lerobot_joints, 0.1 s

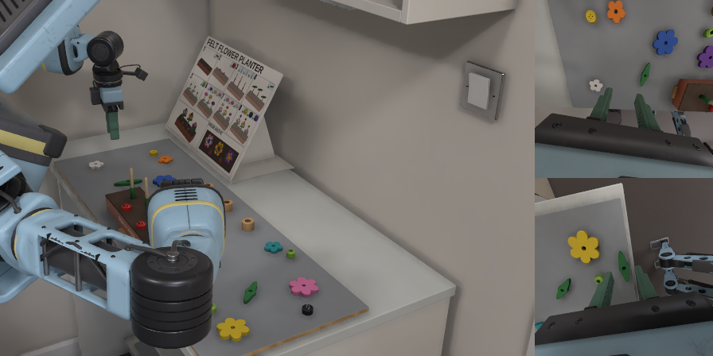R joints 144 83 -119 143 -93 84 -24, 323 -331 53, 0 0 -100, -99 11 0, 38. L joints 130 51 -93 99 97 -93 28, 530 286 132, 0 0 -100, -34 -94 0, 40. Torso joints 352. Base. Camera -214 -1161 784, 59 68 -44, 76 -65 1
{"right_j1.pos": 143.7, "right_j2.pos": 82.6, "right_j3.pos": -119.1, "right_j4.pos": 142.6, "right_j5.pos": -93.3, "right_j6.pos": 83.7, "right_j7.pos": -24.0, "right_grip.pos": 34, "left_j1.pos": 130.5, "left_j2.pos": 51.3, "left_j3.pos": -93.4, "left_j4.pos": 99.1, "left_j5.pos": 96.7, "left_j6.pos": -93.1, "left_j7.pos": 27.7, "left_grip.pos": 36, "t1.pos": 352.2, "forward.pos": 0.0, "left.pos": 0.0, "turn_left.pos": 0.0}

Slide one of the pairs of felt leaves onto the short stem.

{"right_j1.pos": 142.7, "right_j2.pos": 82.6, "right_j3.pos": -119.5, "right_j4.pos": 142.7, "right_j5.pos": -94.5, "right_j6.pos": 82.9, "right_j7.pos": -23.8, "right_grip.pos": 34, "left_j1.pos": 130.5, "left_j2.pos": 51.3, "left_j3.pos": -93.4, "left_j4.pos": 99.1, "left_j5.pos": 96.7, "left_j6.pos": -93.1, "left_j7.pos": 27.7, "left_grip.pos": 36, "t1.pos": 352.2, "forward.pos": -0.1, "left.pos": 0.1, "turn_left.pos": 0.0}
